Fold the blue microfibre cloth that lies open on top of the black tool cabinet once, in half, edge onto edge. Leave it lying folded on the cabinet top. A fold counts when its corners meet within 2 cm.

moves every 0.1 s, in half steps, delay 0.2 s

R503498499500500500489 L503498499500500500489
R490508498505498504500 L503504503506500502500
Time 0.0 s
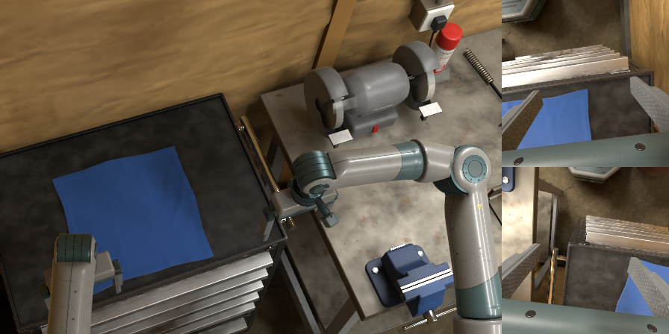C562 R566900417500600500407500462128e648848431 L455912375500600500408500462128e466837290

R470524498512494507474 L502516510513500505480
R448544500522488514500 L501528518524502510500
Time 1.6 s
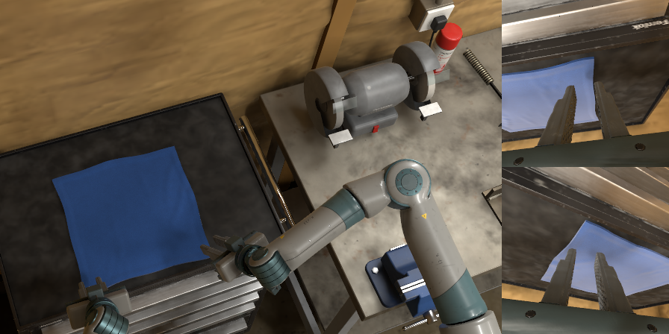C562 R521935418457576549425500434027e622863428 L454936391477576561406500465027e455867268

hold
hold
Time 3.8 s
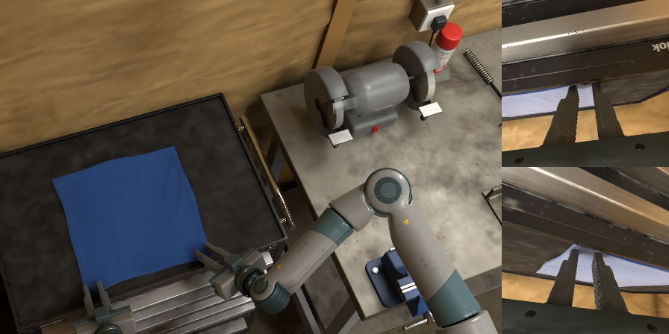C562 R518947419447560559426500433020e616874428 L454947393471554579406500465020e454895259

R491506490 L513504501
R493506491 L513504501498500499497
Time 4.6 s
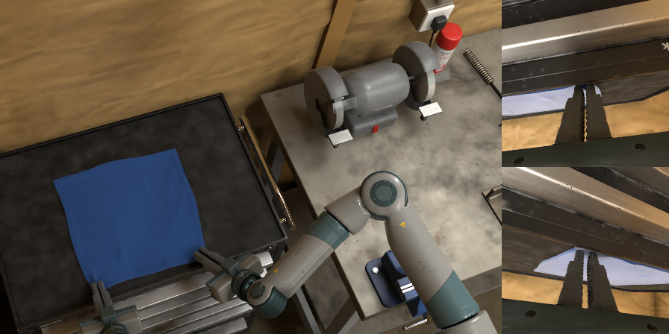C562 R516947418446559560425500433006e613875427 L457947394470553579406499465004e453890262

hold
L501504498498500499500
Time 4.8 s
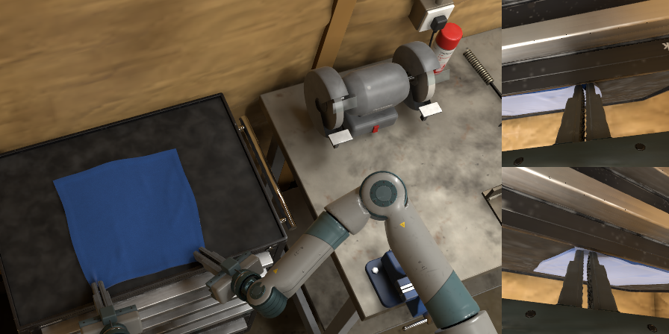C562 R516947418446559560425500433006e613875427 L457947394470553579406500465003e453889262

hold
hold
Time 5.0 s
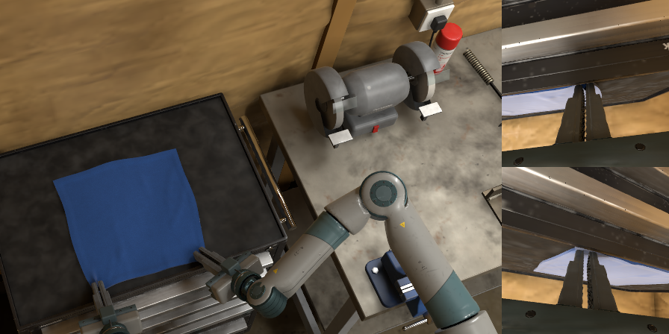C562 R516947418446559560425500433006e613875427 L457947394471553579406500465003e453889262

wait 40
R501504498 L501502498
R499492502 L499492502
R498478506498498499495 L498476506
R496460514e512470498 L496458514
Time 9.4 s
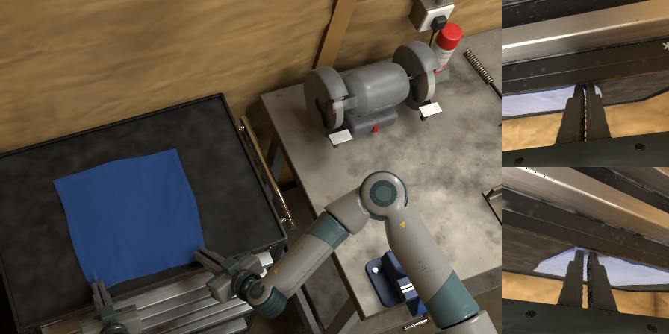C562 R516947418446560560425500433006e613875427 L457947394471553579406500465003e453889262

R497448516 L496446516
R500456511500500500500 L500456511
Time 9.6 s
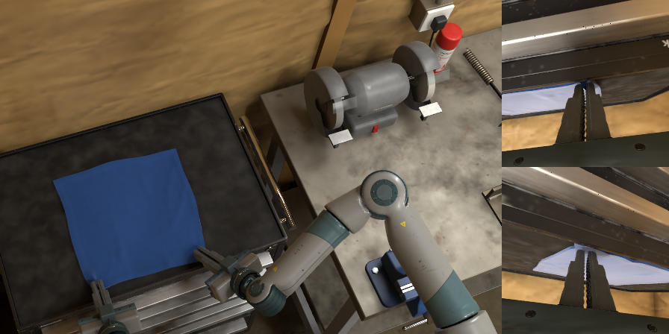C562 R515945418446560559426500433000e613875427 L456945395471554579406500465003e453889262

hold
hold
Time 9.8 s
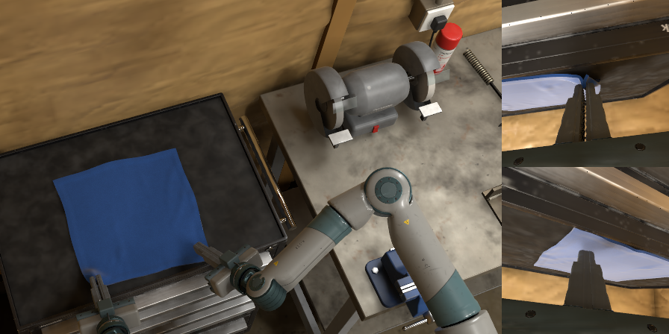C562 R515941420446560559426500433000e615871427 L456941396471554579406500465003e453886263

hold
L501496498
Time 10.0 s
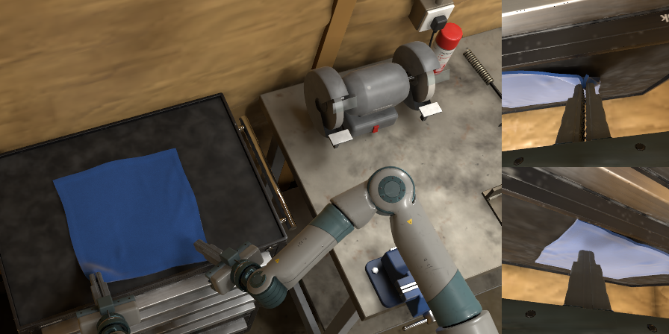C562 R515939420446560559426500433000e616870427 L456939397471554579406500465003e453884264

hold
hold
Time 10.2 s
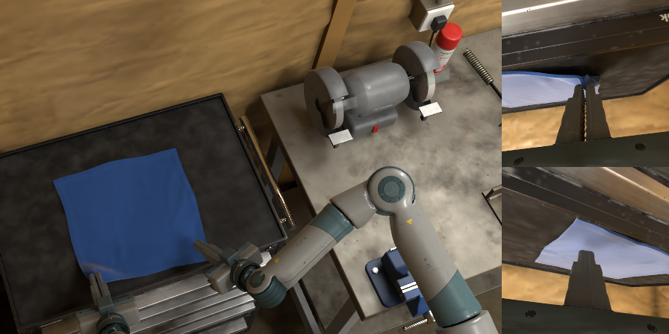C562 R515939420447560559426500433000e616869427 L456939397471554579406500465003e453884264

hold
hold
R506512496495500496538
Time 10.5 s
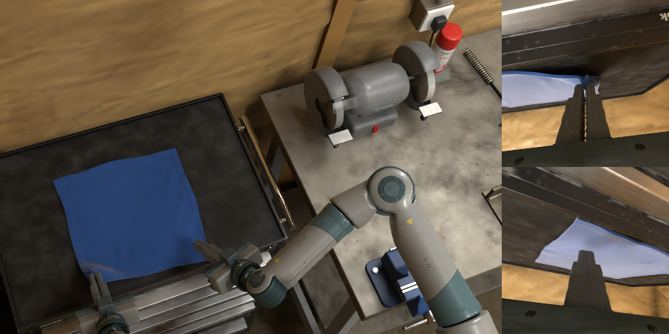C562 R515939420446560559426500433000e616869427 L456939397471554579406500465003e453884264

R510524491489500491500
R513532490486500488500
R513532490486500488500
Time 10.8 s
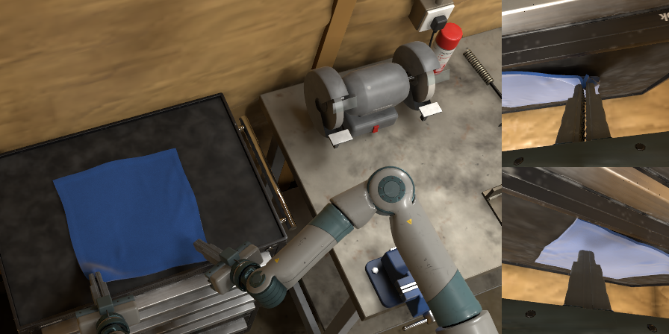C562 R515940420447561559426500433000e616870427 L456939397471554579406500465003e453884264

R509532493
R505530493493500495489e490514498
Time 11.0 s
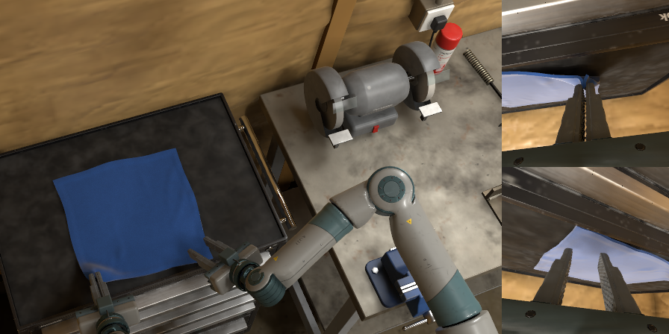C562 R516942419449565556426500433038e616871427 L456939397471554579406500465003e453884264

R500522494e490512498
R495510491500500500490
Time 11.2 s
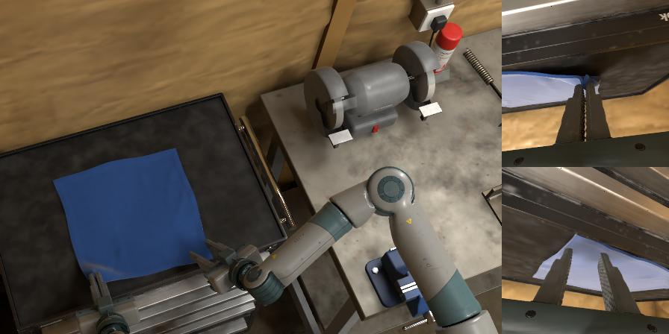C562 R516945419451568554426500433038e616872428 L456939397471554579406500465003e453884264

R492506488
R490506487501500498492
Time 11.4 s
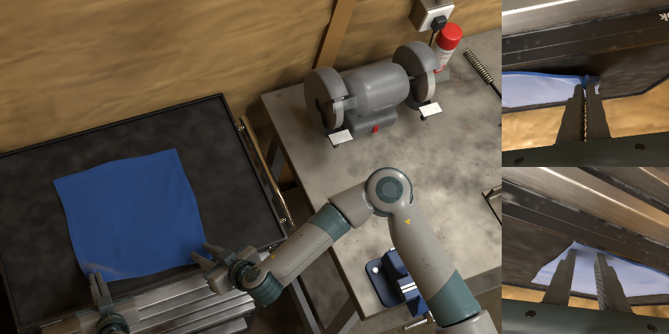C562 R516947419452569554426500433027e615872428 L456939397471554579406500465003e453884264

R488506486
R488506486498500499495
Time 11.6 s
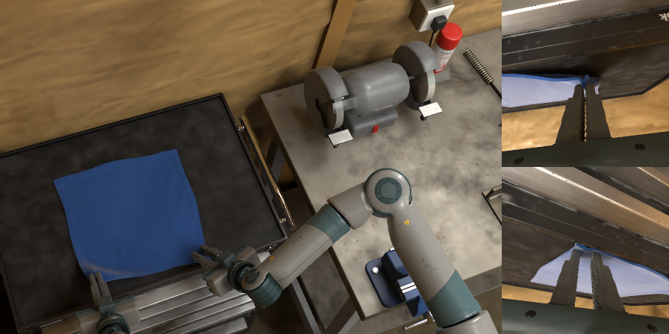C562 R516947418452569554426500433017e614873427 L456939397471554579406500465003e453884264

R492506488
R497504492
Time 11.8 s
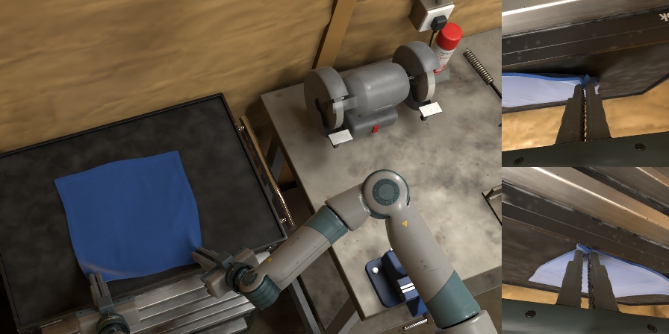C562 R515947417452569554426501433008e613873426 L456939397471554579406500465003e453884264

R498492499498498499500
R498478506
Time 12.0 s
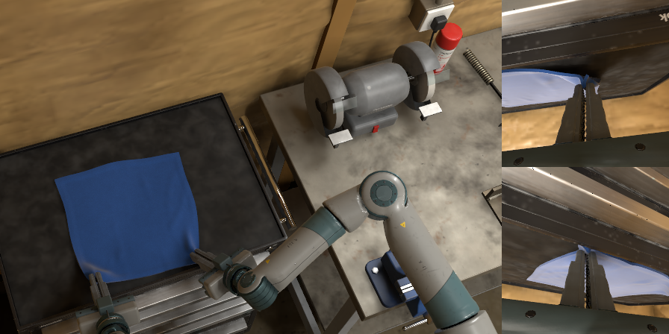C562 R514947416452569554425500433003e612873426 L456939397471554579406500465003e453884264

R497460512
R496448516e510470498
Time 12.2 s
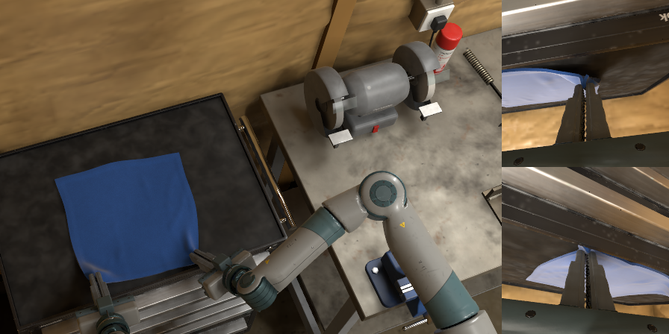C562 R513947416452569554426500433003e612873426 L456939397471554579406500465003e453884264

R500458511e506472496
R500474504
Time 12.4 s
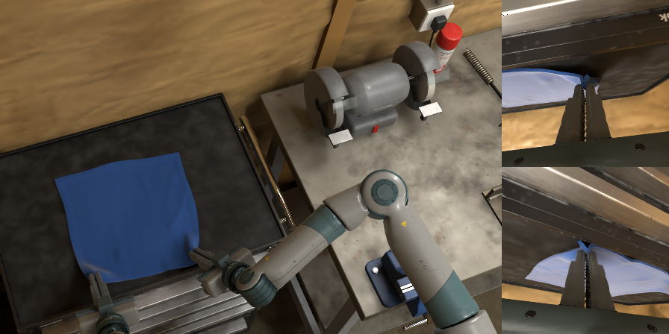C562 R513945417452570553426500433003e613872426 L456939397471554579406500465003e453884264

hold
hold
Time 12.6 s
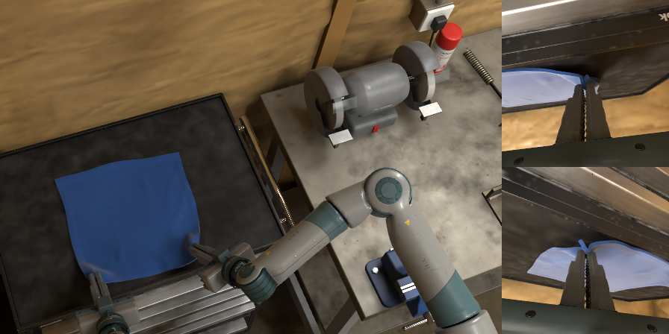C562 R512941418452570553426500433003e614869426 L456939397471554579406500465003e453884264

hold
hold
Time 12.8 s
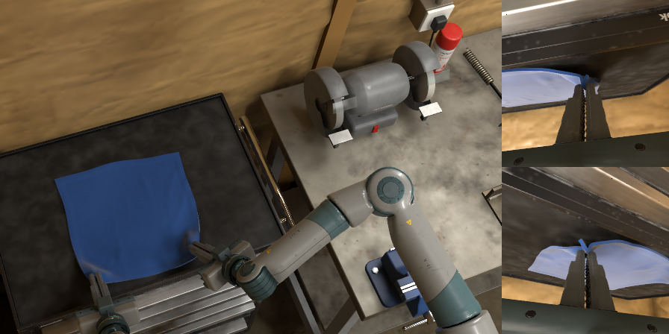C562 R512939418452570553426500433003e614868426 L456939397471554579406500465003e453883264

hold
R494472508498498499500 L493474512496508498500
R488444519497496497500 L484450528494516500500
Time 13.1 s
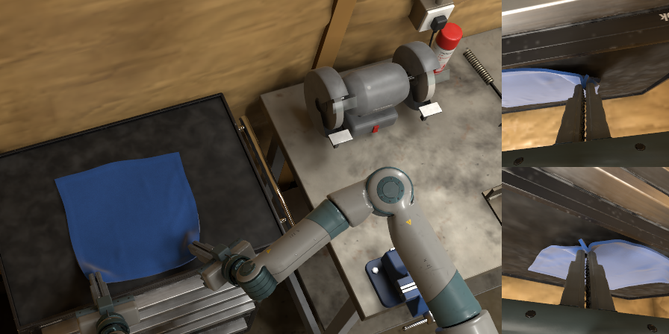C562 R512939418452569553426500433003e614868426 L456939397471554579406500465003e453883264

R481422535495494496500 L474428546492524499500
R477416545495490496500 L472420556490526498500
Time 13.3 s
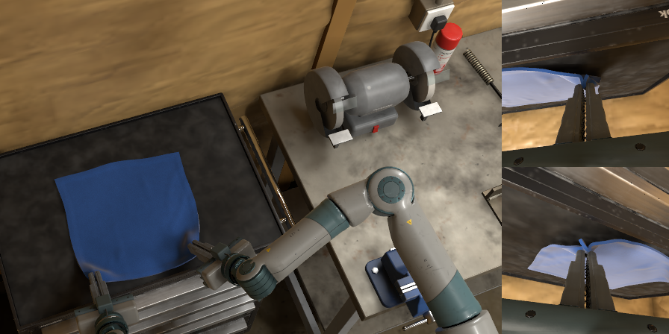C562 R512938419452570553426500432003e614867426 L455938398473555579405500467003e453883264

R478426553495488496500e523472501 L470422561490524498500e538332579
R480442559496488498500 L474432563492518499500e539358588
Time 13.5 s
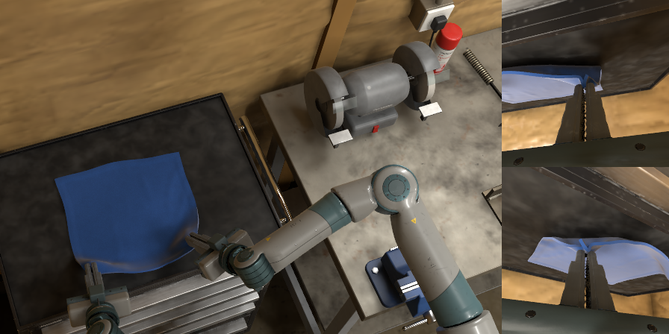C562 R510931422452571551427501431003e616864426 L453932402479557579403500474003e454874266

R483456560496488498500 L476446563494514500500e533398587
R481466566496488498500 L476456568494514500500e515446582
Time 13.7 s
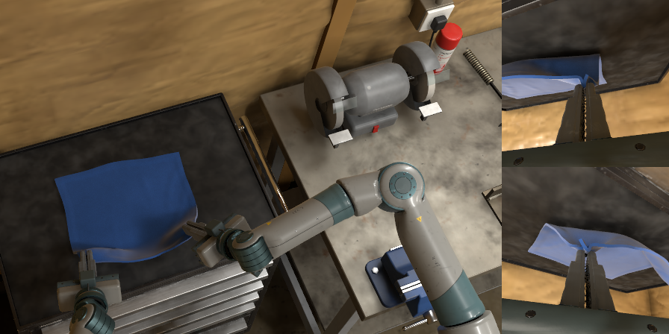C562 R508925427452573548430500429003e618862426 L450926407485560578402500481003e457860272

R479478582497484497500 L473468584494514500500e493500588
R474490598497482497500 L470480602492516499500e482534601
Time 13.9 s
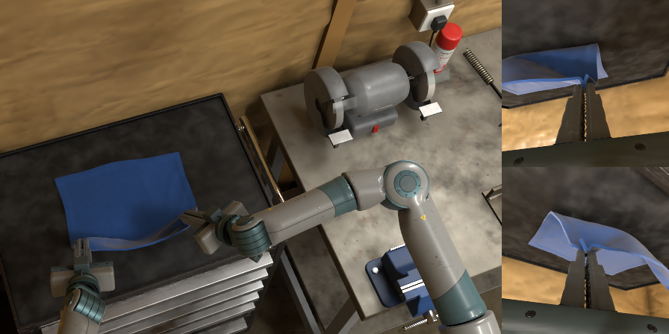C562 R506922432450574546432500426003e620860426 L448922412488562577401500485003e460850279

R471512609497480497500 L470506613490518498500e480550620
R470530613497482497500 L470528618490520498500e486556633
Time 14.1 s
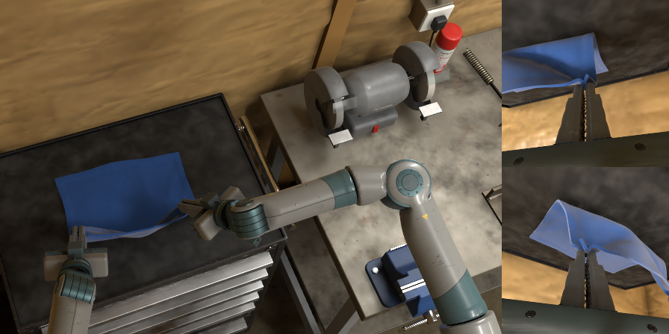C562 R504920439450575543436500423003e621861427 L445919419491564576401499489003e460848286

R471550609497484497500 L472550614492518499500e490566637
R472562603499486497500 L471566609494516500500
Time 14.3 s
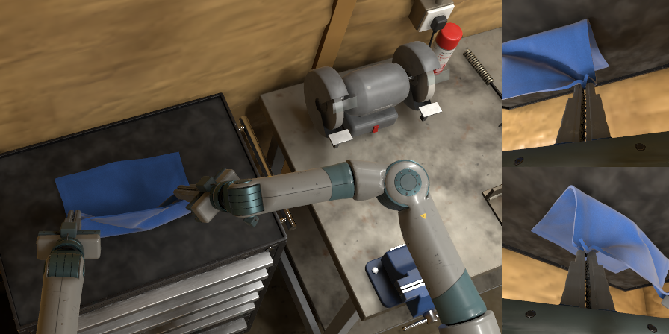C562 R501921448448577538440500420003e621864428 L442920429495567574400500494003e459851295

R475574596499488497500 L473578601496512500500
R477578590 L474584593497510501500
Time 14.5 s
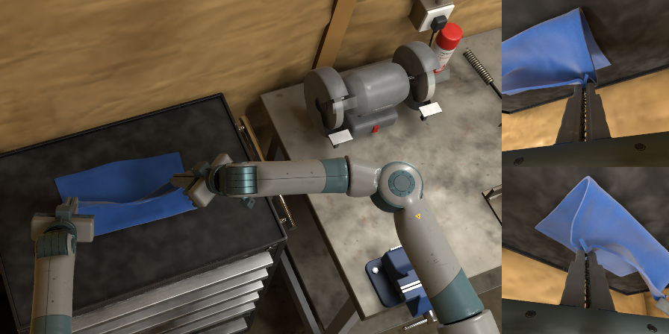C562 R498926458448578535444500417003e620869429 L439924439500569572400500499003e458855306

R482568573 L479574576e515564608
R486552553502498501500 L486556555499502502500e524532588
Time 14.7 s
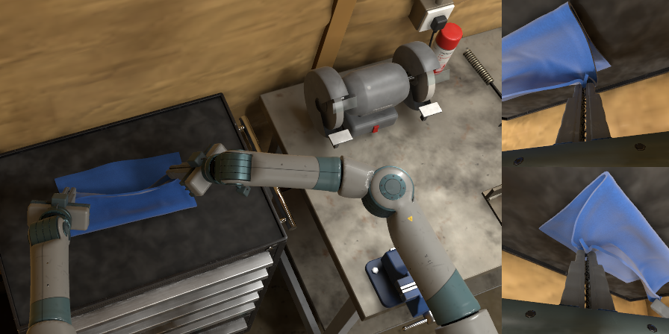C562 R496932466447578533447500415003e617876430 L437931448503570571400500503003e457862317

R495528528 L492530529e521510559
Le513504536
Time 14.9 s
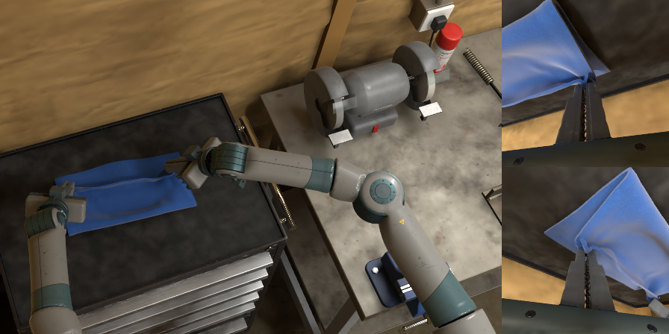C562 R494938472447579532448500415003e614882429 L434938455504570571400501505003e458868326

R504502502
hold
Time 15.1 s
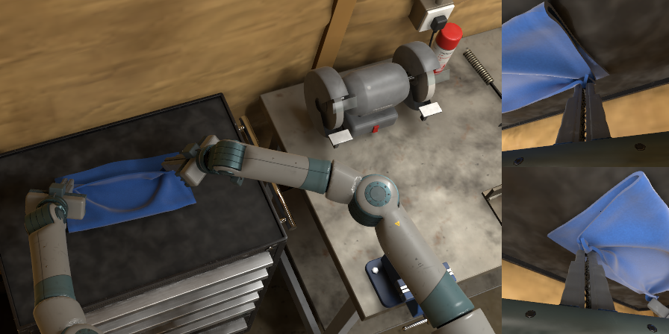C562 R493941475447578532448500415003e612885428 L434940457504570571400500505003e460869331

R503500499
hold
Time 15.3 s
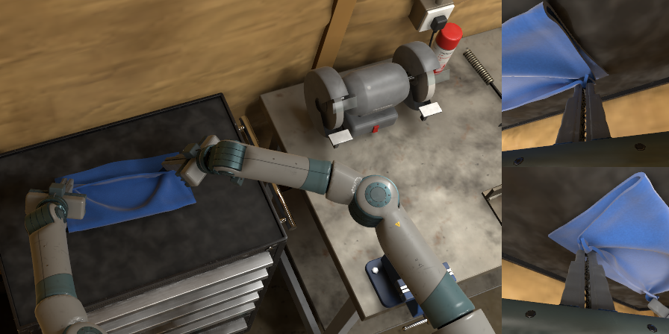C562 R493941475447578532448500415003e612886428 L434940457503570571400500505003e461868332

L504498500
hold
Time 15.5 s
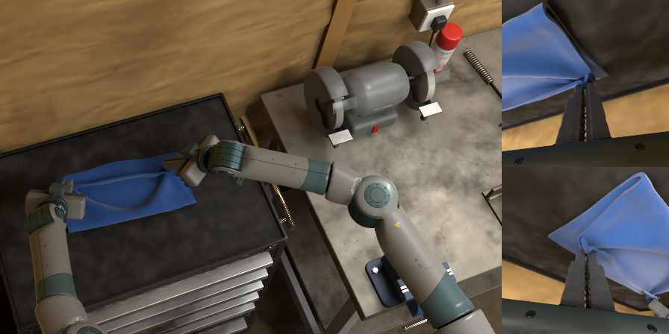C562 R493941475447578533448500415003e611886428 L434941457503570571400500505003e461868332

hold
hold
R501496498 L508476475500502500500
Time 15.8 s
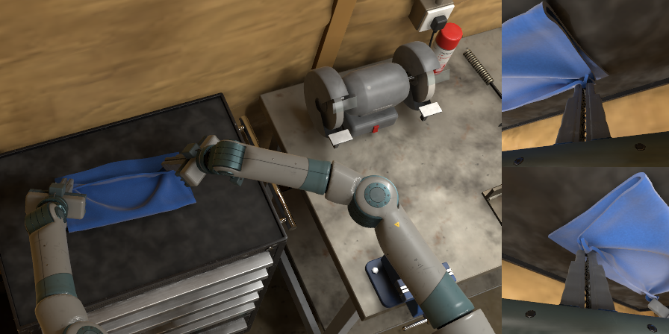C562 R493941475447578532448500415003e611886428 L434941457503570571400500505003e461868332

R497494497 L511460457
L509468463
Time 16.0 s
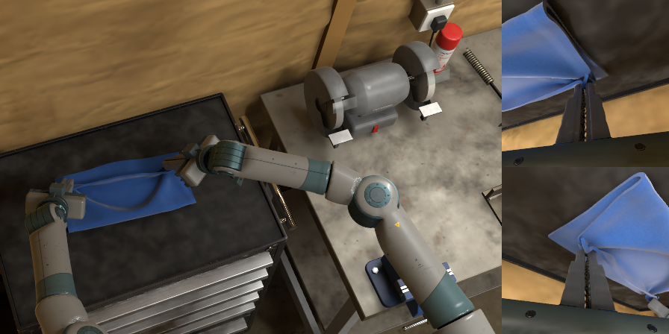C562 R493941475447578532448500415003e611886428 L434941457503571571400500505003e461868332

R498496495 L503494484
R500500500 L499518508
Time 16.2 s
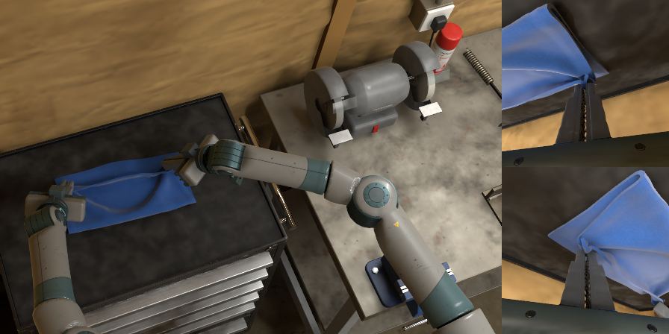C562 R493941475447578532448500415003e611886428 L434937454503570571400500505003e460866329

L495528517
L496520514
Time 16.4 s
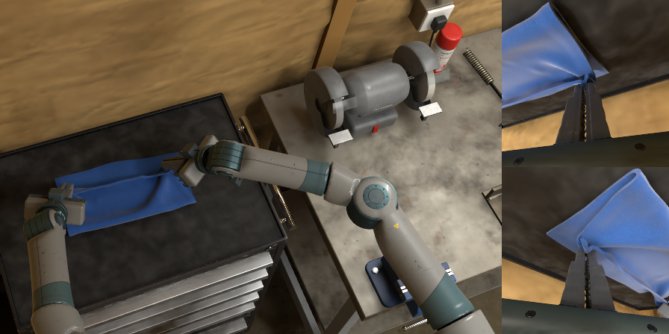C562 R492940474447578533448500415003e610886427 L434937452504570571400500505003e460865327

hold
L503498499
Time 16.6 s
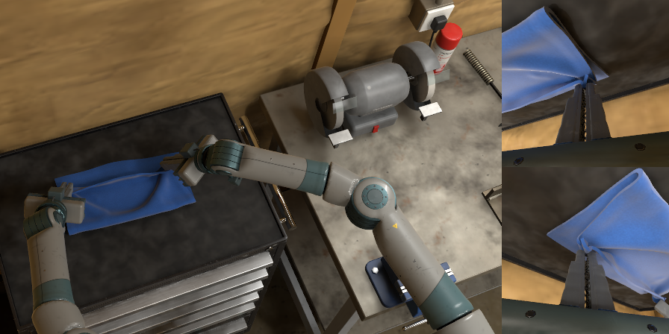C562 R492941475447578532448500415003e610886427 L434940454504571571400500506003e460867329

hold
hold
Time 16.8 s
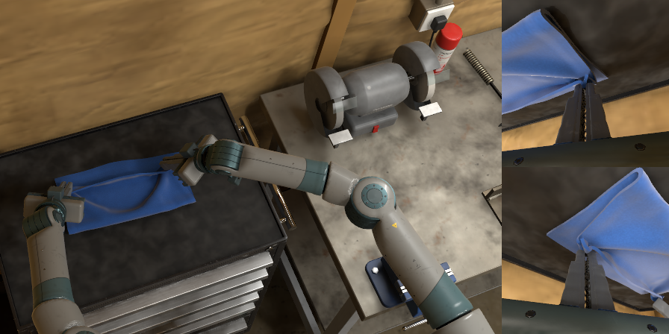C562 R492941475447578532448500415003e610886427 L433941455504571571400500506003e460868329

hold
hold
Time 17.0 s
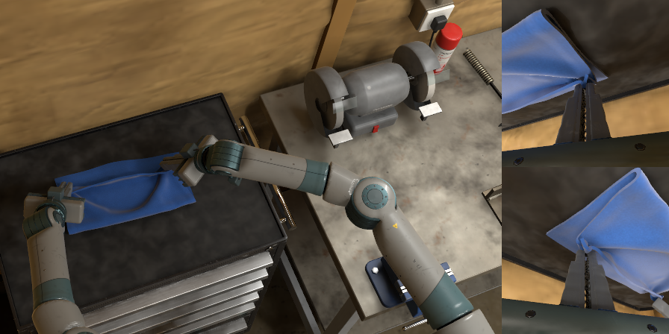C562 R492941475447578533448500415003e610886427 L433940455504570571400500505003e460868329

hold
L505496498
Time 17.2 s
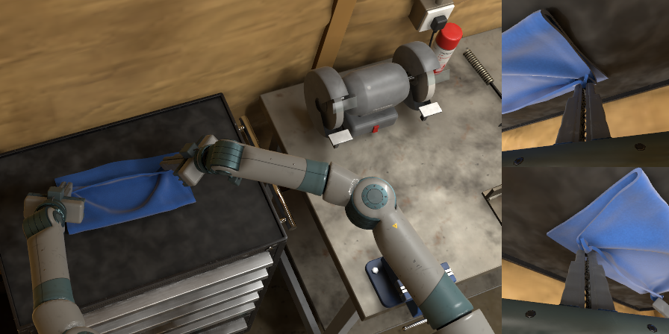C562 R492941475447578532448500415003e610886427 L433941455504571571400500505003e460868330

R506496496
hold
R505498498 L504496500
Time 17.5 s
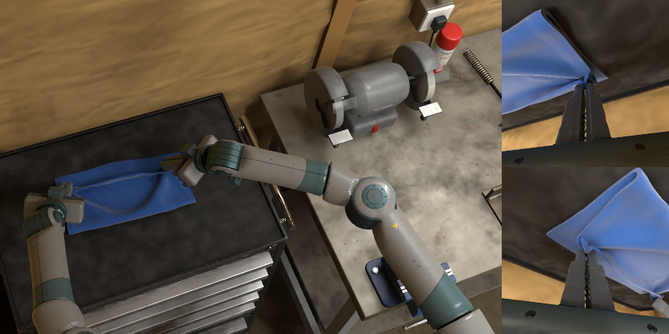C562 R492941475447578532448500415003e610886427 L433941455504570571400500505003e460868330

hold
hold
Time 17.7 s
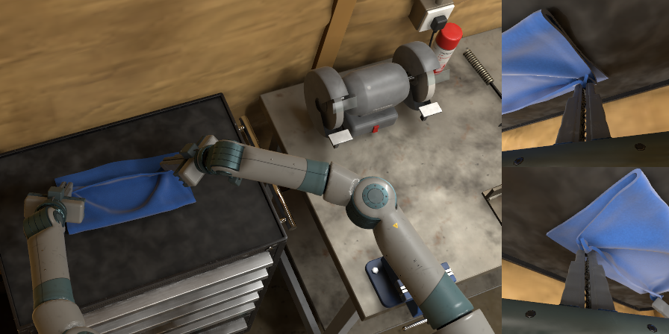C562 R492941475447578532448500415003e610886427 L434941455504570571400500505003e460868330

hold
R503498497500500500510 L503496497500500500510
R503498497500500500509 L503496497500500500509
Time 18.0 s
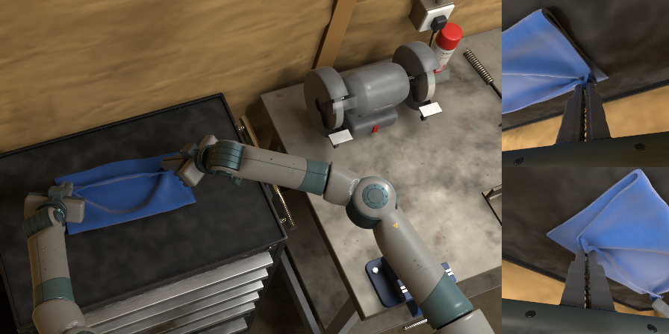C562 R492941475447578532448500415003e610886427 L434941455504571571400500505003e460868330

hold
hold
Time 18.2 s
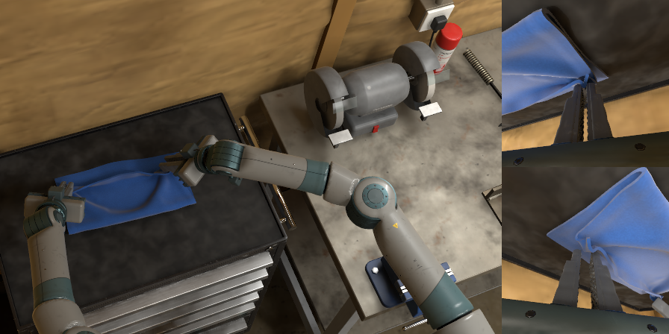C562 R492941475447578532448500415013e610886427 L434940455504571571400500505013e460868330

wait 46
R507496499500500500514 L499496497500500500514
R513496501 L493496495
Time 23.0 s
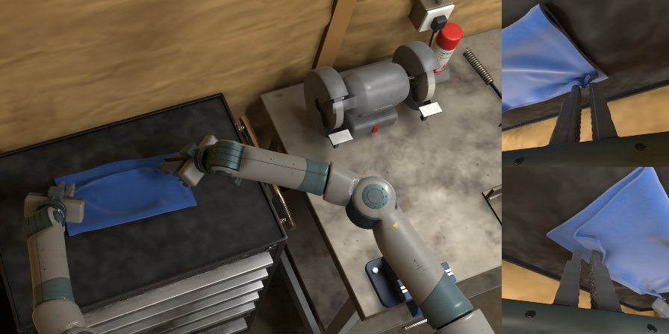C562 R492941475447578532448500415012e610886427 L434940455504571571400500505012e460868330

R518496503500500500517 L488498493500500500514
R522498505 L485496494
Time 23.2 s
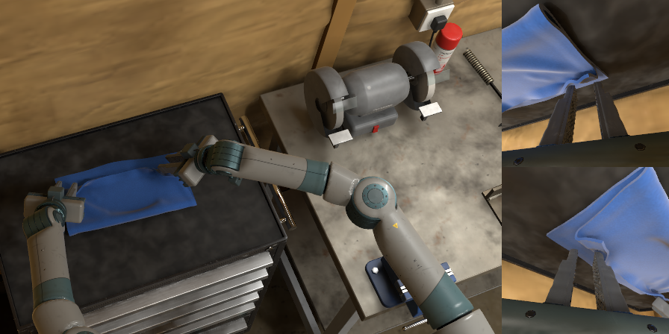C562 R493941475447578532448500415026e610886427 L433940455504571571400500506026e460868330

R521486502 L488486493
R518466499 L495466491
